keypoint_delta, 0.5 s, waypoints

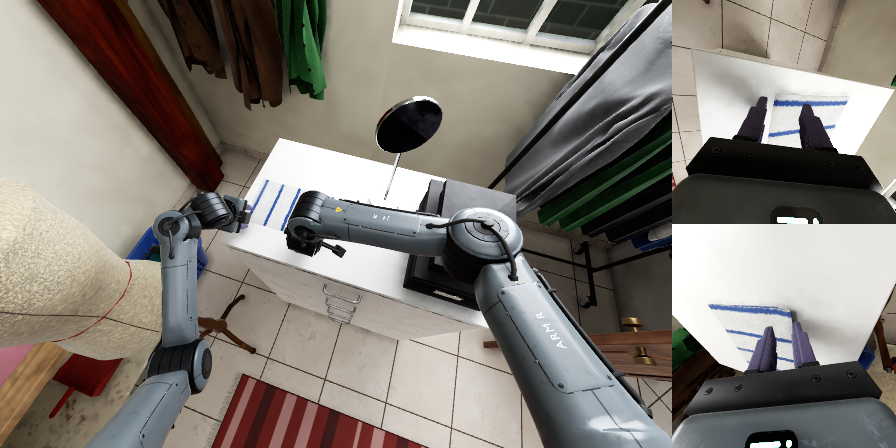R -77 680 312, -6 89 44, -26 42 -87, 24. L -283 681 376, 1 90 43, 26 -42 87, 46. Base. Head 0 63. Camera 1733, 0 89 46, 100 0 0

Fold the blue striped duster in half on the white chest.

R494427483517465552497514488 L496427484509475533500506505 B500500500 E499500
